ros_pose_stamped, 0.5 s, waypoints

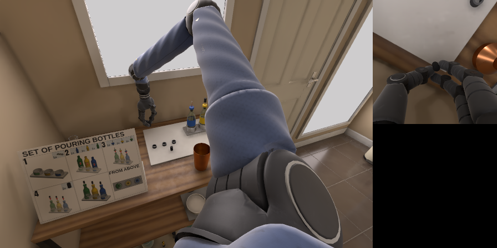R 786 -678 77, 0 1 -100, 17 99 1, 0, tips 0 -12 176, 15 17 180, -15 1 175. Base. Head -57 36. Camera 105 -82 703, 44 -67 -59, -84 -54 0
pose: {position: {x: 0.7863, y: -0.6778, z: 0.0772}, orientation: {x: -0.086, y: -0.996, z: -0.003, w: 0.001}}
gripper: {position: 0.0000}
thumb: {thumb_x: 0.0000, thumb_y: -0.0121, thumb_z: 0.1758}
index: {index_x: 0.0152, index_y: 0.0165, index_z: 0.1796}
middle: {middle_x: -0.0152, middle_y: 0.0011, middle_z: 0.1745}
base: {forward: 0.0000, left: 0.0000, turn_left: 0.000}
head: {pan: -0.995, tilt: 0.630}

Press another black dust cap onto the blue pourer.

pose: {position: {x: 0.7234, y: -0.7165, z: 0.1576}, orientation: {x: -0.108, y: -0.994, z: -0.021, w: 0.010}}
gripper: {position: 0.0004}
thumb: {thumb_x: 0.0000, thumb_y: 0.0023, thumb_z: 0.1692}
index: {index_x: 0.0152, index_y: -0.0038, index_z: 0.1705}
middle: {middle_x: -0.0152, middle_y: -0.0026, middle_z: 0.1726}
head: {pan: -0.992, tilt: 0.629}
